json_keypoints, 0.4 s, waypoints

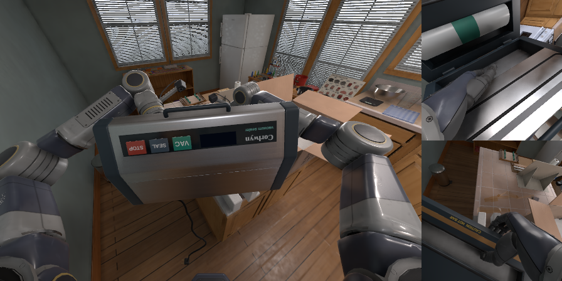R 610 -35 1258, -33 23 -92, 94 12 -31, 54, tips 16 9 124, 23 77 126, 4 78 126, -13 78 122, -27 75 109. L 340 66 1437, -88 -45 11, -2 26 96, 0, tips 64 -96 79, 24 -80 105, 5 -84 111, -13 -79 106, -42 -64 90. Base. Head 0 41. Camera 128 6 1673, 75 0 -67, 0 -100 0
{"right": {"points": [649.5, -63.1, 1368.2, 575.4, -39.6, 1269.7, 644.8, -31.0, 1247.0], "thumb": [16.4, 8.9, 124.2], "index": [22.9, 76.9, 125.6], "middle": [3.9, 78.0, 125.6], "ring": [-12.6, 77.8, 121.9], "little": [-27.1, 75.1, 109.4]}, "left": {"points": [446.5, 120.0, 1424.4, 340.2, 68.3, 1446.9, 340.5, 63.0, 1427.6], "thumb": [64.5, -95.6, 79.2], "index": [23.6, -79.8, 105.3], "middle": [4.9, -83.6, 111.0], "ring": [-13.2, -78.6, 105.9], "little": [-42.4, -63.8, 90.4]}, "base": [0.0, 0.0, 0.000], "head": [0.001, 0.721]}

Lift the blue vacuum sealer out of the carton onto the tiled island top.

{"right": {"points": [654.0, -69.9, 1382.7, 584.6, -45.2, 1283.6, 639.2, -38.5, 1264.1], "thumb": [20.4, 66.7, 102.1], "index": [20.1, 44.5, 115.1], "middle": [4.0, 60.3, 120.0], "ring": [-12.2, 69.9, 120.6], "little": [-27.3, 72.5, 109.4]}, "left": {"points": [437.6, 117.8, 1433.3, 331.7, 64.9, 1455.5, 331.7, 60.5, 1436.0], "thumb": [64.6, -95.5, 79.3], "middle": [4.9, -83.5, 111.0], "ring": [-14.0, -82.9, 108.7], "little": [-38.5, -51.6, 85.0]}, "base": [8.9, 49.8, -0.071], "head": [0.001, 0.720]}
